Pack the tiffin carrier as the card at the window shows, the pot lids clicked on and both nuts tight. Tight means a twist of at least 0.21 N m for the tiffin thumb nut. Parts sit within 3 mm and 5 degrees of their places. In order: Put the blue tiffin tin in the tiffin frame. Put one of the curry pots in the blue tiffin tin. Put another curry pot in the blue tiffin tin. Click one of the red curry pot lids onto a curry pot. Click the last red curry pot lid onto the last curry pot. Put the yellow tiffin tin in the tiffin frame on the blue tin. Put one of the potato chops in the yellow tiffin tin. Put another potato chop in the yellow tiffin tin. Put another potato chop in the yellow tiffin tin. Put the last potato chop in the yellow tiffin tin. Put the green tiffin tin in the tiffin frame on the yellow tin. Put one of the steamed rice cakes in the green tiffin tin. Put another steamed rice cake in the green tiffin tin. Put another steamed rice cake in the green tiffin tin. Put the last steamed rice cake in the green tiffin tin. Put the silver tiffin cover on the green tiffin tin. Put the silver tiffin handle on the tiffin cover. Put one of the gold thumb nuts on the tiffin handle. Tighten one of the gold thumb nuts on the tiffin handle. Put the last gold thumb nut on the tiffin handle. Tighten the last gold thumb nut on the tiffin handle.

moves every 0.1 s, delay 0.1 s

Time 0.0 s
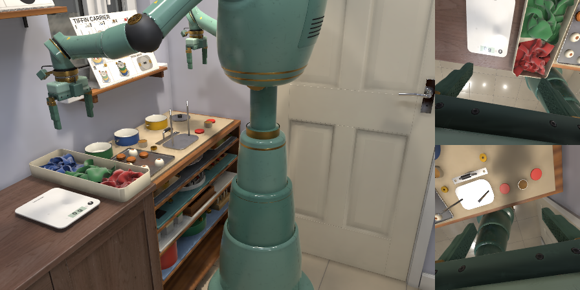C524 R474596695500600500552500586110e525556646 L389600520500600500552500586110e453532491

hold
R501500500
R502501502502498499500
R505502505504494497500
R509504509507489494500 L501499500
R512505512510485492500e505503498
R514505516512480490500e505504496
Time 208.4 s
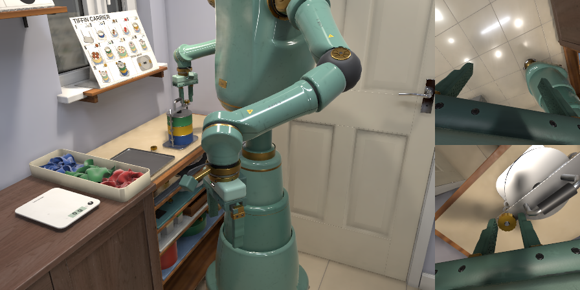C524 R459634676500600501427501432035e529561687 L501626417500600500459500591110e562549448

R500499500499442500500e494486512
R501499500500442500500e499496503
R501500500500446500500e501500500
R500500499500465500500
R500500500500486500487
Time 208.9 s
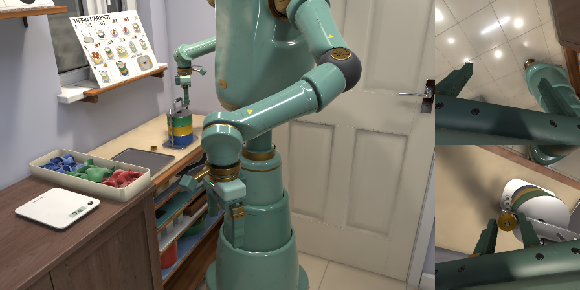C524 R460634676500600500518500402035e527556691 L501626417500600500459500591110e562549448

hold
hold
hold
R500499500500504500500
R500500500500523500500
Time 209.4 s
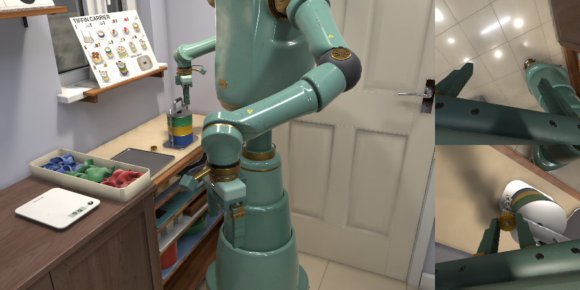C524 R460634676500600501521501402027e526556691 L500626417500600500459500591110e562549448

R500500500500545500500e507513488
R500499500500556500500
R500499500500558500500e507516485
R500499500500558500500
R500499500500558500500e505515484
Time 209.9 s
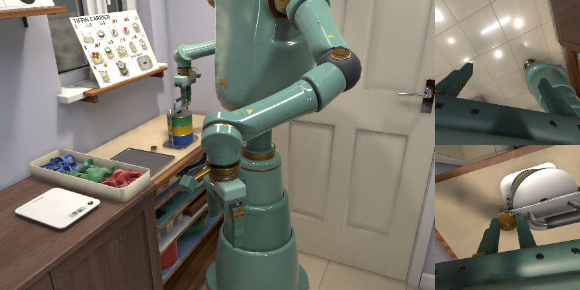C524 R459634676500600500434501425027e530563685 L500626417500600500459500591110e562549448

R500499500500558500500
R500499499500559500500e504515483
R500500499500558500500
R500500500500558500500e502516481
R500500500500558500500
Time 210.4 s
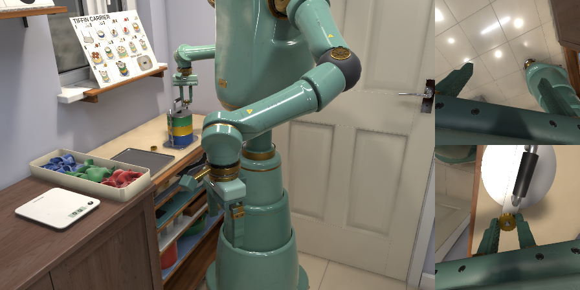C524 R460634676501600500400501509027e531569678 L500626417500600500459500591110e562549448

R500500500500558500500e501516480
R500500500500558500500
R500500500500558500500e498516478
R500500500500558500500
R500500500500559500500e495516476
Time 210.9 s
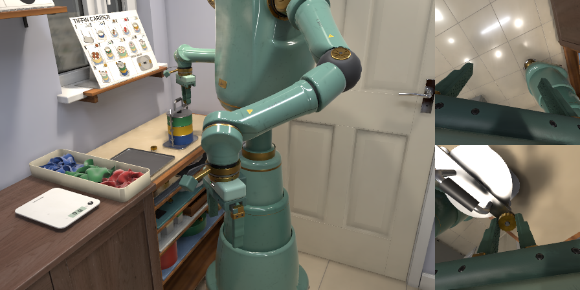C524 R460634676500600499468501595027e531578666 L500626417500600500459500591110e562549448

R500500500500559500500
R500500500500558500500e492515473
R500500500500557500500
R500500500500558500500
R500500500500558500500e486515471
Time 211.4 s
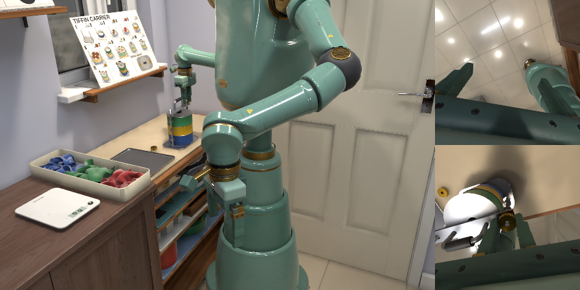C524 R460634676500600499567501574027e528586652 L500626417500600500459500591110e562549448

R500501501500558500500
R500500501500558500500
R500500500500558500500
R500500500500558500500
R500500500500554500500e483505478
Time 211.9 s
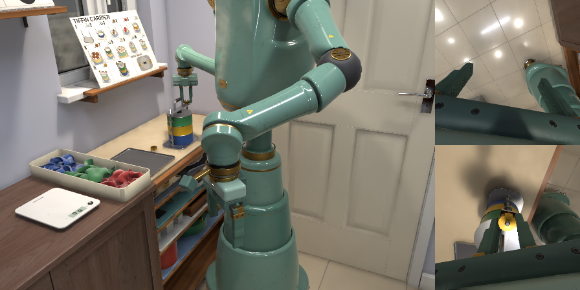C524 R460634676499600500599501490027e520591639 L500626417500600500459500591110e562549448

R500500500500535500500
R500500500500513500500
hold
hold
R500500500500500500514
